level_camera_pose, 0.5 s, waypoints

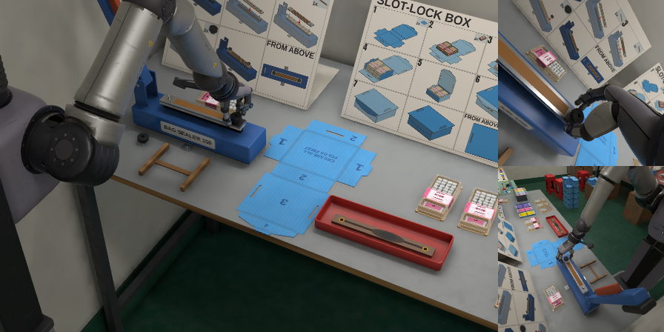R -64 1144 1449, 0 100 0, 54 0 84, 35, tips 13 15 104, 20 63 106, 6 63 105, -8 34 55. Camera 1239, -2 67 75, 100 3 0
R484786612500600500554500584035t500500500i500500500m500500500r500500500

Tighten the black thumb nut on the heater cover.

R484786612500600500458500591035t499499500r500500499
